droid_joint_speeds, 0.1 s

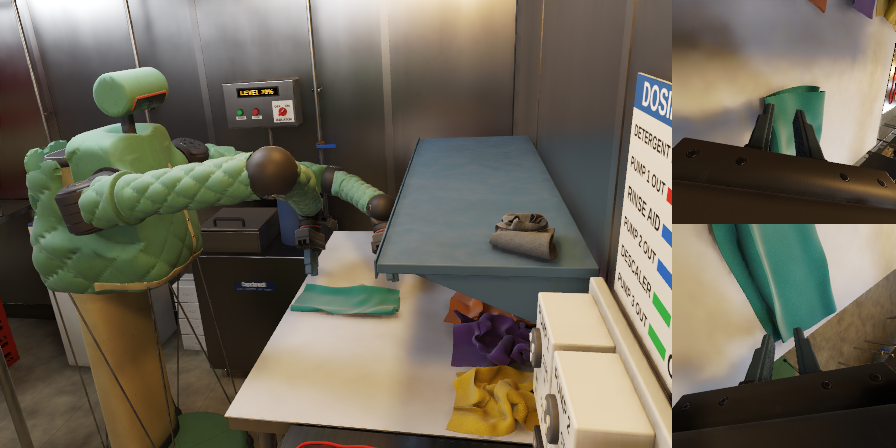R joints 102 6 -115 115 -88 99 -68, 561 63 955, 15 -56 -81, -16 -82 54, 25. L joints 67 42 -73 105 79 -58 50, 810 48 960, 23 -57 -79, -21 -82 53, 25. Torso joints 703. Base. Camera 1105 -1336 1646, -29 89 -34, 96 28 -8

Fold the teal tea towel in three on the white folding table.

[0.03, 0.20, 0.09, 0.20, -0.14, -0.17, -0.05, 0.74, 0.15, -0.09, -0.09, 0.04, -0.25, -0.26, 0.35, 0.74, 0.001, 0.000, 0.000, 0.00]
